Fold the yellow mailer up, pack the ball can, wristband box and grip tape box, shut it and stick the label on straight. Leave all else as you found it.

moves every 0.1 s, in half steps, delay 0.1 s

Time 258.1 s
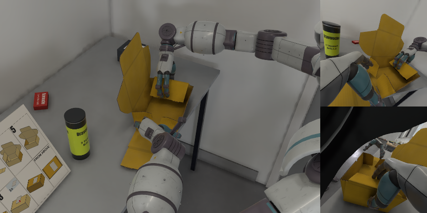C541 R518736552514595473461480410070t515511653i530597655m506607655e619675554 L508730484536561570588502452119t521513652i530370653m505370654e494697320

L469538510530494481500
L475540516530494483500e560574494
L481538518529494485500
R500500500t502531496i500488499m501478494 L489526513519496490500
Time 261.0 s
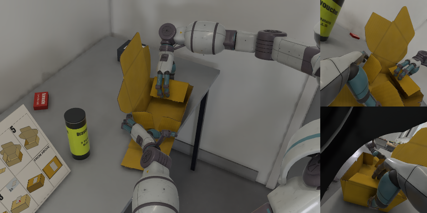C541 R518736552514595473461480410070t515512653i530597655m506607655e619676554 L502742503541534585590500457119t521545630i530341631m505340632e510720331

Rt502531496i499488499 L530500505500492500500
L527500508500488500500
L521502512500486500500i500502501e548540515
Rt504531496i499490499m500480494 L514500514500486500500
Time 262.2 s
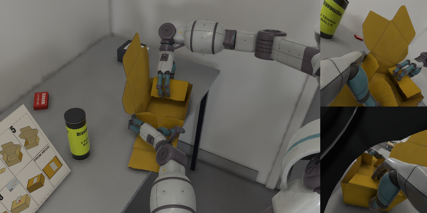C541 R519736553514595473462480410070t512510652i531595655m507606655e618675554 L507742505530534589595500468119t520545629i529340630m505340632e523732334

R501496504t499500500i500501500m500501500
R502492505500500506500t500499500 Lt502498501i501503502
R503488503503498510500i500502500m499502500
R503488503504496512500t501501500i500502500 L502498501i501501501
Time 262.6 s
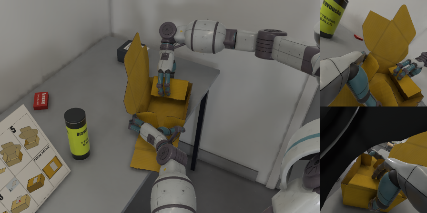C541 R519735554512596473463479409075t511506652i531596655m507608655e619675554 L508742506530534589595500468119t523544630i530343632m505340632e523732335

R503488503503496514500t501500500i500503500m500503500 L502498501500498500500
R503488503502496513500m500502500 Lt499501499i500499500
R504488506502496511500 L502500501i500498499
R504490506504494512500m500499500 Lt499502499i499498498
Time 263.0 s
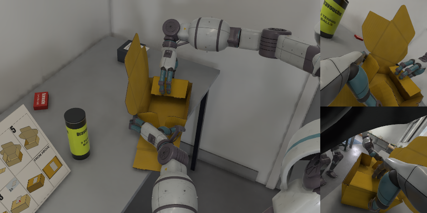C541 R519732555504597476468478408078t512506652i531599655m507611655e623674555 L508742506529534589595500469119t522543631i530342632m505340632e524733335

R505490504504494512500t500501500
R505490504504494512500m500498500
R504490506502496511500m500498500 L500500500500498500500i500499500
Rm500497500
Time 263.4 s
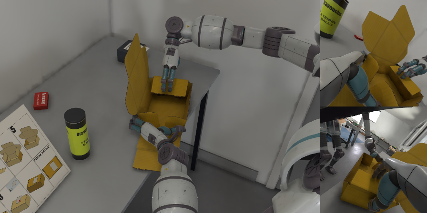C541 R520730556496598479474479406077t512507652i531599655m507609655e627673556 L508742506529534589595500469119t521545630i530341630m505340632e524733335

R500498500i499499500m500497500 L502500501
hold
hold
Ri500499500
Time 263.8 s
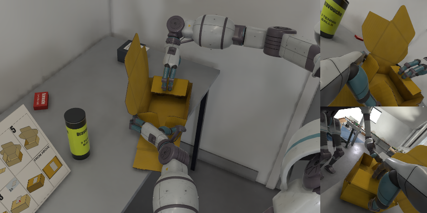C541 R520729556494598479474478406075t512507652i530599655m507606655e628673556 L508742506528534590595500470119t521545630i530340631m505340632e525733335

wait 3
Ri501500500
hold
hold
Li506499502m501506509
Lm501506509
Li505498501m501506508
Li504497499m500502505
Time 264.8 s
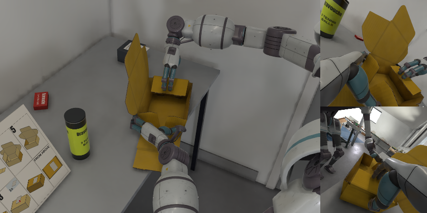C541 R520729556494598479474478406075t512507652i531599655m507606655e628673556 L508742506528534590595500470119t521545630i534338632m506344638e525733335

Li503496498m500499503
Li503495497m500497502
Li501495496m500495500
Ri499500500 Li499494496m500494499
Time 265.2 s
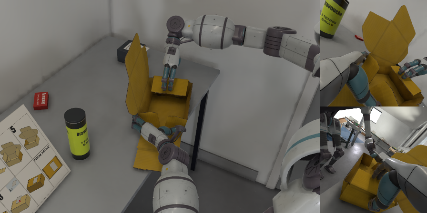C541 R520729556494598479474478406075t512507652i531599655m507606655e628673556 L508742506528534590595499470119t521545630i538334630m506344643e525733335

Li498495496m500493499
Li499496497m500494499
Lm500494498
Lm500493497
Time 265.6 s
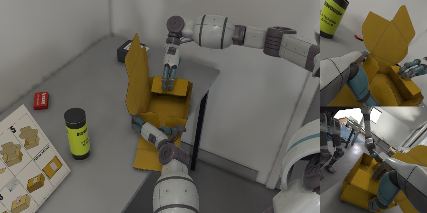C541 R520729556494598479474478406075t512507652i530599655m507606655e628673556 L508742506528534590595500470119t521545630i537327625m506336642e525733335

Lm500493497
Lm500494498
Ri501500500 Li500501500m500494497
Lm500494497
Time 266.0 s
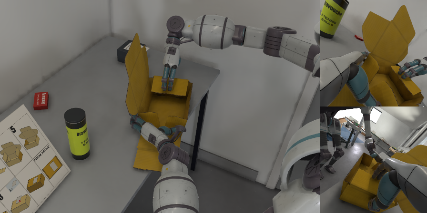C541 R520729556494598479474478406075t512507652i530599655m507606655e628673556 L508742506528534590595500470119t521545630i537326624m506327638e525733335

Lm500494496
L501500498t500497504i494516512m500506502
L501502496499498502500t500494505i493516511m500524502
L505506493499494502500t500498501i494512506m500518498
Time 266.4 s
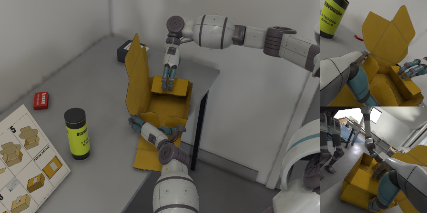C541 R520729556494598479474478406075t512507652i531599655m507606655e628673556 L508742506528534590595500470119t521544631i536330627m506322636e525733335

L505510491502492501500t500502497i498500496m500504492
L505510491502492501500i499498496m500498494
Ri499499500 L505508491500492500500
L505508491500492500500
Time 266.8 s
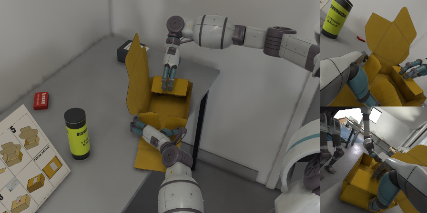C541 R520729556494598479474478406075t512507652i531599655m507606655e628673556 L509743504524534591597500474119t521543631i530340631m506338632e531737334

L505510498500494500500
L503506503
L503504510500498500500
L500504511
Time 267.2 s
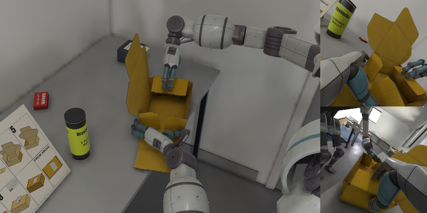C541 R520729556494598479474478406075t512507652i530598655m507606655e628673556 L510745503520534592598500478119t521544630i530340631m506340632e536740334

L501502509
Ri501500500
hold
hold
